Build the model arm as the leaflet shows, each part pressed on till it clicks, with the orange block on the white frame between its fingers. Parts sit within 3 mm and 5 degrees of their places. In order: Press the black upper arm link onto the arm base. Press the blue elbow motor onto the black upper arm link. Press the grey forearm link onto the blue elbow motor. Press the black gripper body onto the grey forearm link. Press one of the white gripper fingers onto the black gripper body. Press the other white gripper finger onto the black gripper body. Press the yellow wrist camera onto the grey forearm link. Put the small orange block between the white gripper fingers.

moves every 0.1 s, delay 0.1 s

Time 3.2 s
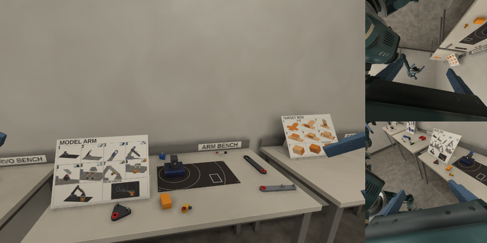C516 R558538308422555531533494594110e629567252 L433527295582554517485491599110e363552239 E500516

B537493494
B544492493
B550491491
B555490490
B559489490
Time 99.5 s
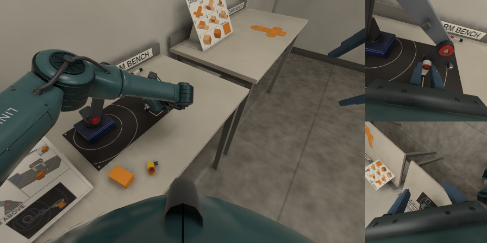C548 R572549319498582557512556418085e629544258 L459611381432551552561501579020e445546312 E500548

hold
L499500501
L498500502
L496500503
L496500503
L496500503
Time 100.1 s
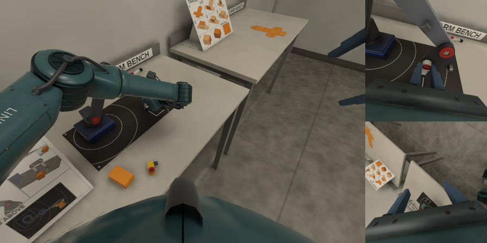C548 R572549319498582557512556418085e629544258 L458611382432551552561501579020e445546313 E500548

L496500503
L495500504
L493500505500499500500
L492500506
L490500507
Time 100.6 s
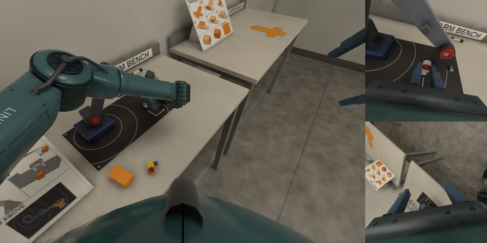C548 R572549319498582557512557418085e629544258 L457611383432552552561501579020e444546313 E500548

L489500509
L488500509
L487500510
L499500500
L499500500501500500500
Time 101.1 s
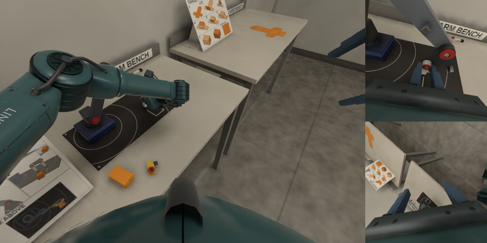C548 R572549319498582557512557418085e629544258 L456612383432552551561501579020e444546313 E500548

hold
hold
hold
hold
L500499499
L502499497
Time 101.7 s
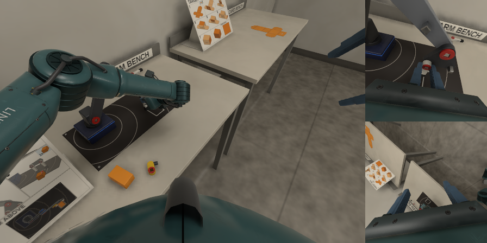C548 R572549319498582557512556418085e629544258 L457611382432552552561501579020e444546313 E500548

L502500497
L502500498501499501500
hold
hold
L501500498500500500516
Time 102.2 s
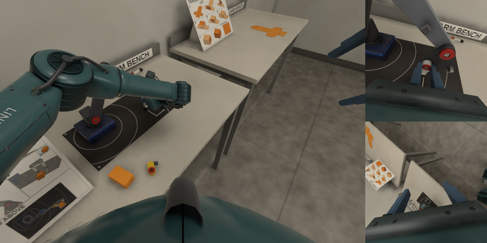C548 R572549319498582557512556418085e629544258 L457611382432551552561501579020e445546312 E500548

hold
L501499499
hold
hold
hold
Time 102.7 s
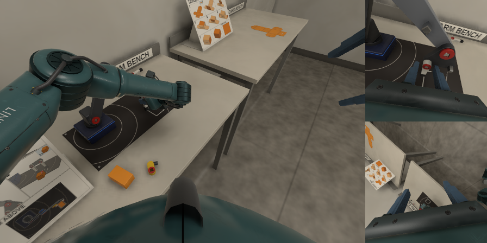C548 R572549319498582557512556418085e629544258 L457611382431551552561501579036e445546313 E500548

hold
hold
hold
L501501500
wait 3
R512507498497503502460 L508496493
R525515497493506503500 L514491485
R537521494490508504500 L511482476499502497500
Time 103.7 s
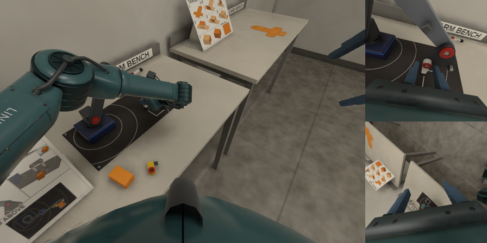C548 R574551319498583555510555417079e630543255 L459611381432551552561501580036e446545312 E500548

R542524494488509505500 L500475471498504495500
R545525493487511505500 L488470470497506493500
R548526493487511505500 L481469470496508492500
R549527493487511504500 L477468471496508492500
R549527492488511502500 L476468471496508492500
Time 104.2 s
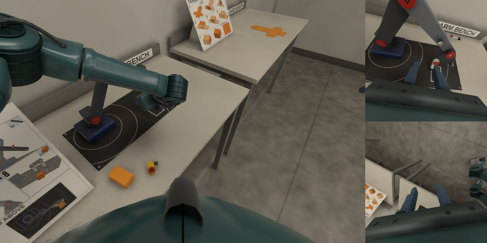C548 R596564316498594535490535407045e633534234 L458598366442560556568497573036e428530311 E500548

R548527492488511501500 L475469472496508492500
R548526491488511501500 L475468472496508492500
R549526491489511500500 L475468471496507492500
R549526490490511499500 L476468471496508492500
R549526488490511498500 L476468471496508493500
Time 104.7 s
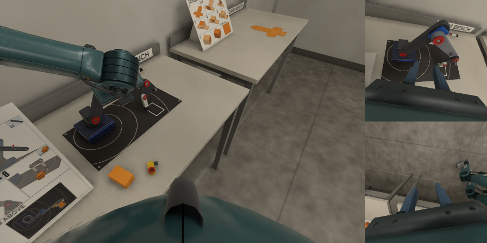C548 R623578311500599514470513406045e632531230 L445581350461571559577491563036e399517297 E500548

R549525488490511497500 L476468472497508492500
R549525487491511496500 L476468472497508492500
R548524486492511496500 L476468471497508492500
R548523486493511495500 L476469472497508493500
R549524486494510494500 L478470474497508493500
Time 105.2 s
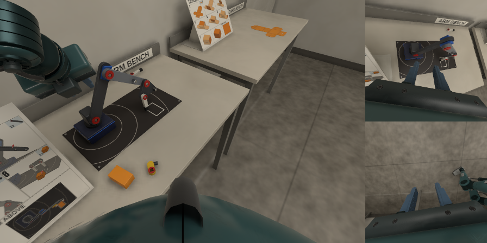C548 R649592305505600496451499413045e632533233 L433564334482579559584481551036e375517270 E500548

R549524486494510493500 L481474477498507494500
R545522486495510493500 L483477480498506494500
R528514491497506495500 L486481484498505495500
L489486488499504497500
L494492493499502498500
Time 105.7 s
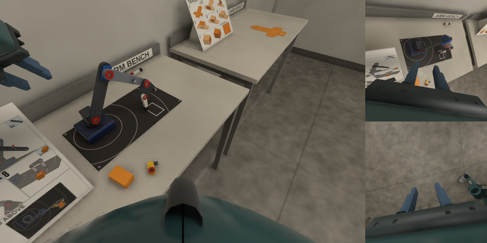C548 R673603298513598485436497423045e633539239 L423551322500582557587472540036e365528249 E500548

hold
R500501501
hold
L499500500
B500499503
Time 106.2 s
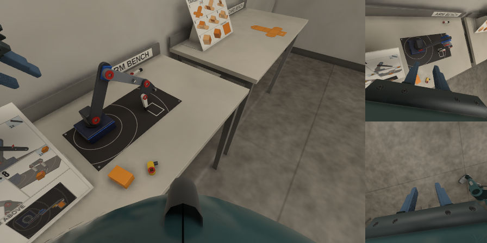C548 R673603298514598485437497423045e633539239 L422549320502583556588471539036e365529247 E500548

B500497508
B500495514
B500493521
B500492527
B500490532
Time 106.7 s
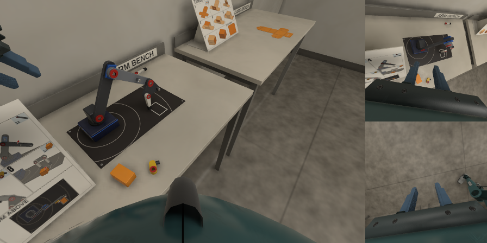C548 R673603298514598485437497423045e633539239 L422549320502583556587471539036e365530247 E500548

B500488538
B501486543
B501485548
B501483553
B501481558
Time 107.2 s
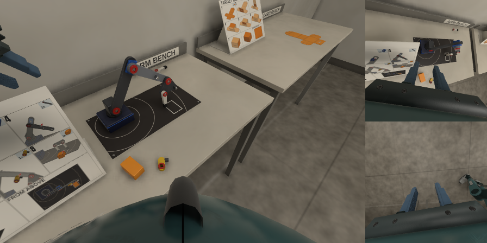C548 R673603298514598485437497423045e633539239 L422548320502583556587471539036e364530247 E500548

B501480562
B501479566
B501478570
B502477574
B502476576
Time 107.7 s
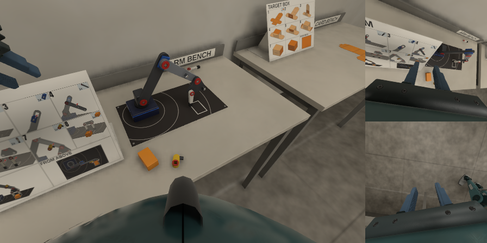C548 R673603298514598485437497423045e633539239 L422549320502583556587471539036e365530247 E500548

B502475579
B502474581
B502474583
B502474583
B502473584
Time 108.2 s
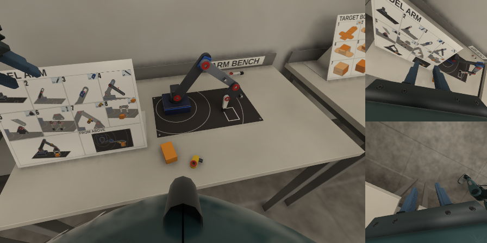C548 R673603298513598485437497423045e633539239 L422548320502583556587471539036e364530247 E500548

B502473585
B502473586
B502473585
B502473584
B502474582
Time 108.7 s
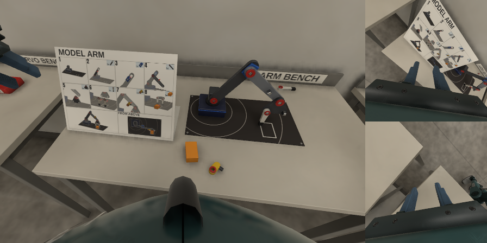C548 R673603298513598485437497423045e633539239 L422549320502583556587471539036e365530247 E500548

B502474581
B502475579
B502476576
B502477573
B501478570
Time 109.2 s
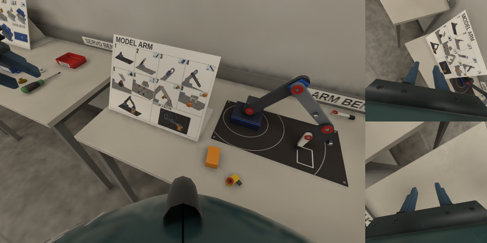C548 R673603298513598485437497423045e633539239 L422548320502583556587471539036e364530247 E500548

B501479566
B501480562
B501482558
B501483553
B501485548
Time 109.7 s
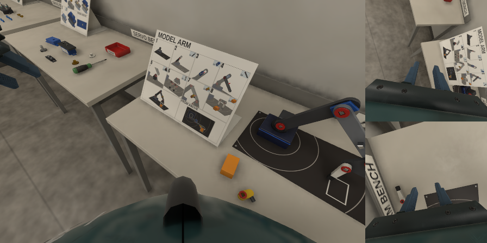C548 R673603298513598485437497423045e633539239 L422548320502583556587471539036e364530247 E500548

B500486543
B500488538
B500490533
B501492527
B500493520
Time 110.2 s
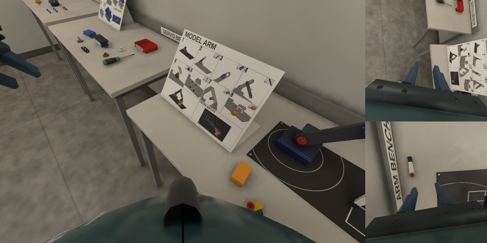C548 R673603298513598485437497423045e633539239 L422548320502583556587471539036e364530247 E500548

B500495514
B500497509
hold
hold
hold
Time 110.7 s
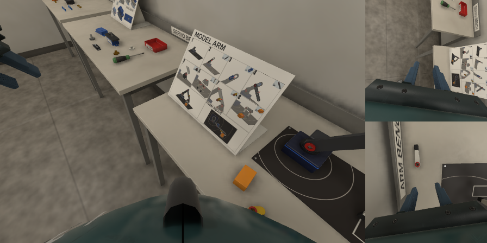C548 R673603298514598485437497423045e633539239 L422549320502583556587471539036e365530247 E500548

hold
hold
E495500
E475500
E445500
E415500
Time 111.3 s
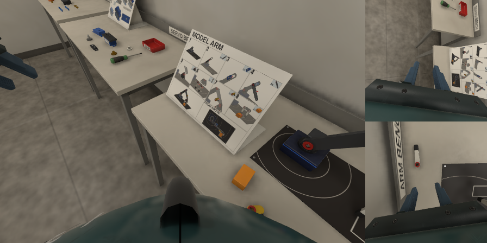C548 R671603303514598486439497421045e632539243 L419549318501583556586471541036e364530243 E498548

E398500
E402500
E427500
hold
hold
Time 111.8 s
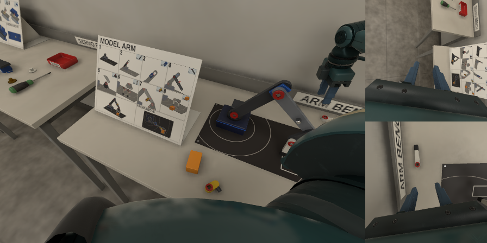C548 R619603373519598494481497402045e612539302 L388549273475583550558471576036e373530181 E472548

hold
hold
hold
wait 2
R513504501502503497500
R525509503504505494500
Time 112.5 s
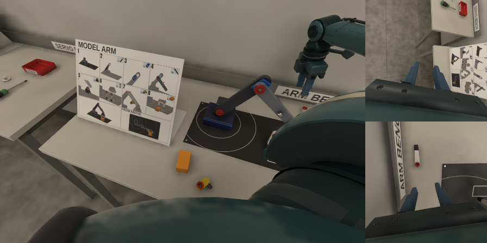C548 R610603380519598495487497401045e607539309 L386549266472583549554471579036e376530174 E468548

R530514504504507493500
R528518505502507494500
R526520506499506496500
R523519505496505498500
R515520502497503500500
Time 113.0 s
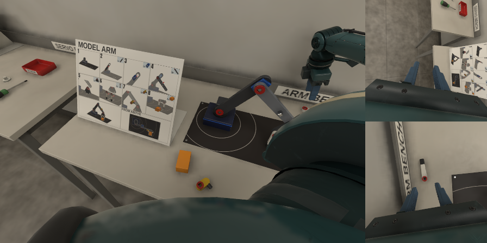C548 R624611383528596496476503403045e606544312 L386549266472583549554471579036e376530174 E468548

R506519500499501500500
R502511499
R500504500
hold
hold
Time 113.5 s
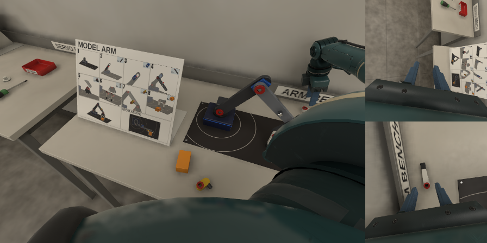C548 R628618383528596492473500404045e602550315 L386549266472583549554471579036e376530174 E468548

hold
hold
R500499500
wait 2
R499500500
hold
R500502500
R502511499500501500500
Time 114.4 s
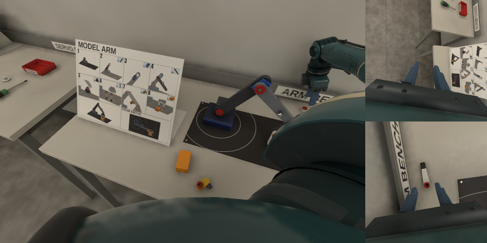C548 R628618383528596492473500404045e602549315 L386549266472583549554471579036e376530174 E468548

R503520499500503500500
R503523499
R503522500500502500500
R502517500
R501512500
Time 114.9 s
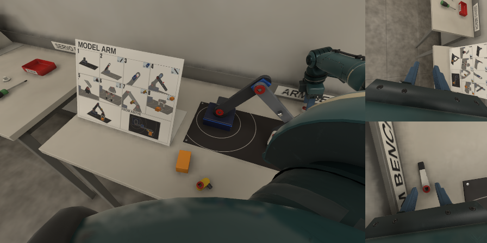C548 R629627383528596491470500405045e599555317 L386548266472583549554471579036e376530174 E468548

R501506499
hold
R500500500
R500500500500500500460
R500500500500500500460
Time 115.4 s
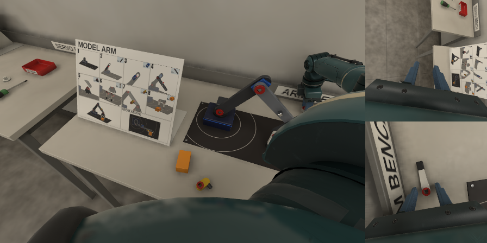C548 R630631383528596491469500405045e598556318 L386549266472583549554471579036e376530174 E468548

R500500500500500500460
R500500500500500500464
hold
hold
hold
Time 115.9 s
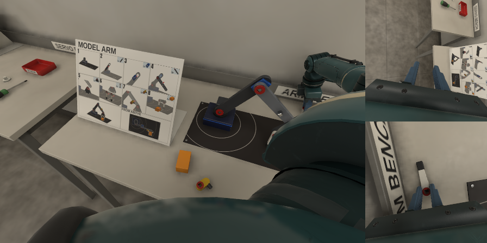C548 R630631383528596491469500405020e598556318 L386549266472583549554471579036e376530174 E468548

R500495500
R500489500
R500481500
R499478500
R500485500
R500495500
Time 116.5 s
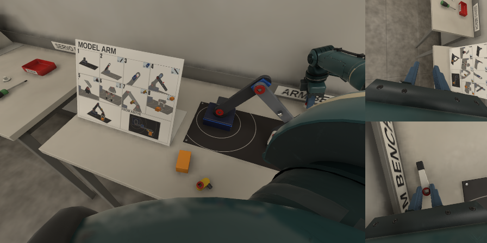C548 R630624383528596491470500405020e600553316 L386549266472583549554471579036e376530174 E468548

hold
hold
R494490500501500500500
R485482500503501501500
R471484499508502503500
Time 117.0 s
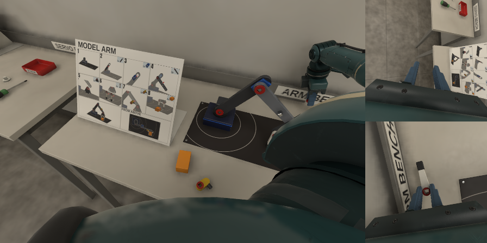C548 R628619383528596492469501405020e602551315 L386548266472583549554471579036e376530173 E468548

R457492498511503506500
R448496497513504508500
R443497497514505509500
R441498496514506511500
R442499497514507512500
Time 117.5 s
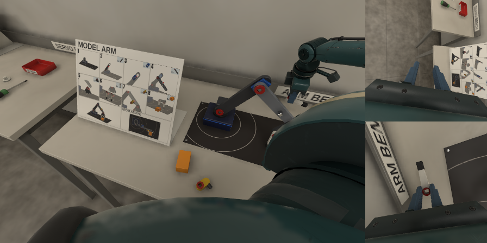C548 R602616381517598512461518410020e609536307 L386549266472583549554471579036e376530174 E468548

R443499498514507512500
R447498498513507511500e503496494
R467498499508504507500
hold
hold
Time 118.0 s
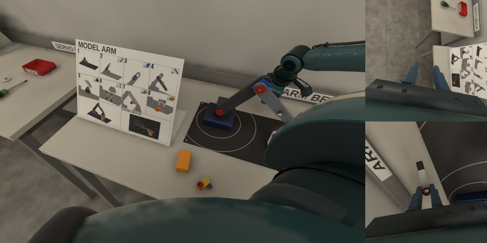C548 R579615380503595531448528419020e611531303 L386549266472583549554471579036e376530174 E468548

hold
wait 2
R500500500 B499500497
B497499487
B495499474
B492498461
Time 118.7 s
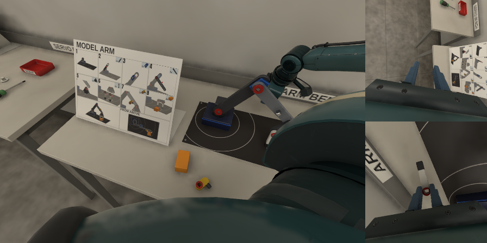C548 R579615380503595531448527419020e611531303 L386549266472583549554471579036e376530174 E468548

B489497450
B486497440
B485497432
B484497427
B484496426
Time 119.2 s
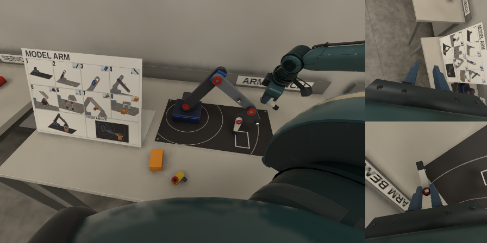C548 R579615380502595531448527419020e610531303 L386549266472583549554471579036e376530174 E468548

B484496427
B484497430
B485497435
B488497443
B490498454
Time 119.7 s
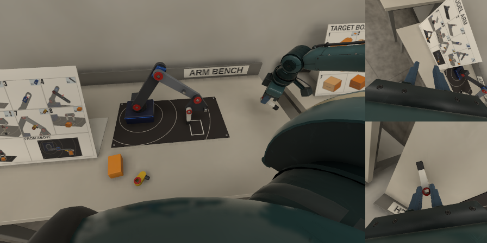C548 R579615380502595531448527419020e610531303 L386549266472583549554471579036e376530174 E468548

B493499466
B495499479
hold
hold
hold
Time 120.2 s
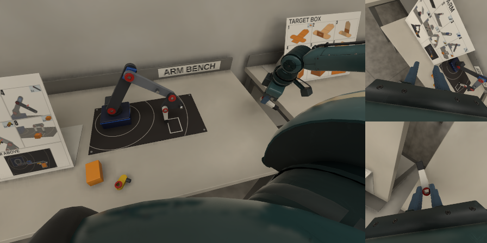C548 R579615380502595531448527419020e610531303 L386548266472583549554471579036e376530174 E468548

hold
hold
R498500500
R487497499503503503500
R475493498507505506500
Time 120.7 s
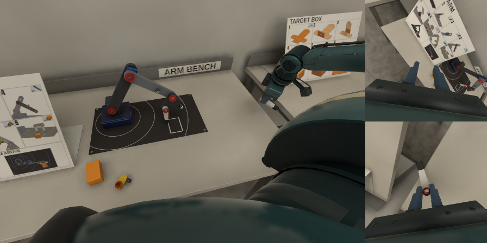C548 R578615380502595531448528419020e610531303 L386549266472583549554471579036e376530174 E468548

R466491497510507508500
R460490497511508510500
R457490497511508511500
R457490497511508512500
R456491497511508513500
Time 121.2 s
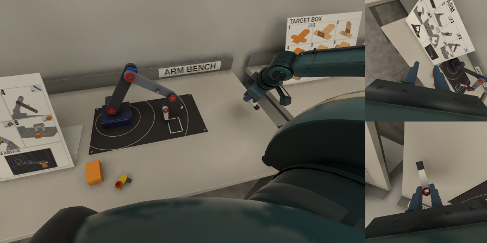C548 R558609378492587549432531434020e611530303 L386549266472583549554471579036e376530174 E468548

R456492496510508513500
R456493496510508513500
R457494496511508513500
R458496492511508513500
R459499488511508512500
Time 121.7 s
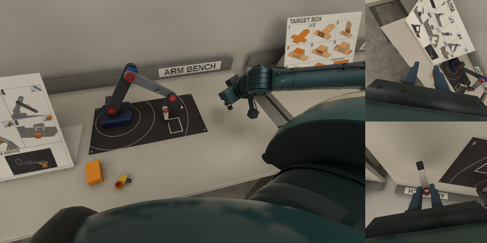C548 R534605375482572567416524451020e608538308 L386549266472583549554471579036e376530174 E468548

R461503483511507512500
R463504479511507513500
R466506476511507513500
R468508474511507513500
R469509473511506513500
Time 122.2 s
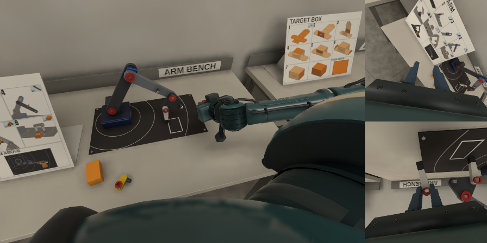C548 R514607365477552582406511467020e600557315 L386549266472583549554471579036e376530174 E468548

R470510473511505512500e474546502
R472509477511504511500
R475507485510503510500
R483505500
R490502512502500502500
